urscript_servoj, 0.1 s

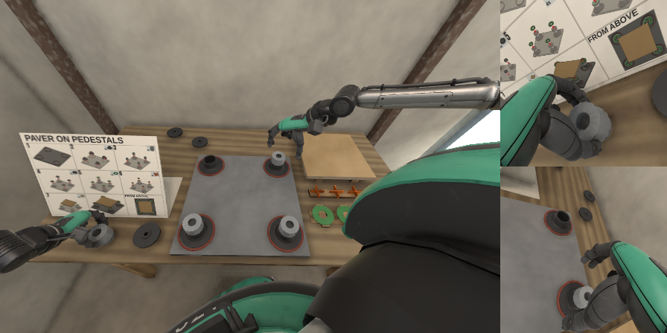R joints 28 107 -39 126 93 -33 3, 402 -337 217, 1 1 -100, 91 42 1, 84, tips 15 -3 124, 24 96 125, 6 96 125, -10 40 66, -22 39 59. L joints 75 67 -105 101 42 -29 50, 493 283 29, 0 0 -100, -97 23 0, 53, tips 15 -10 125, 24 -77 126, 6 -80 125, -10 -40 66, -21 -39 59. Torso joints 307. Base. Head -28 45. Camera 99 -38 583, 58 -33 -75, -47 -88 3
servoj([0.4906, 1.8651, -0.6847, 2.2027, 1.6243, -0.5685, 0.0508]) # right
rq_move(31) # right
set_thumb([0.015, -0.003, 0.124]) # right
set_index([0.024, 0.096, 0.125]) # right
set_middle([0.006, 0.096, 0.125]) # right
set_ring([-0.010, 0.040, 0.066]) # right
set_little([-0.022, 0.039, 0.059]) # right
servoj([1.3017, 1.1620, -1.8389, 1.7563, 0.7392, -0.5076, 0.8743]) # left
rq_move(113) # left
set_thumb([0.015, -0.010, 0.125]) # left
set_index([0.024, -0.077, 0.126]) # left
set_middle([0.006, -0.080, 0.125]) # left
set_ring([-0.010, -0.040, 0.066]) # left
set_little([-0.021, -0.039, 0.059]) # left
set_torso([0.307])
set_base([0.000, 0.000, 0.0000])
set_head([-0.4872, 0.7851])

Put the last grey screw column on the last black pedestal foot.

rq_move(30) # right
set_middle([0.006, 0.097, 0.125]) # right
set_ring([-0.010, 0.041, 0.065]) # right
set_little([-0.021, 0.039, 0.059]) # right
rq_move(161) # left
set_thumb([0.018, -0.046, 0.117]) # left
set_index([0.023, -0.063, 0.123]) # left
set_middle([0.006, -0.064, 0.121]) # left
set_ring([-0.010, -0.040, 0.063]) # left
set_little([-0.020, -0.039, 0.056]) # left
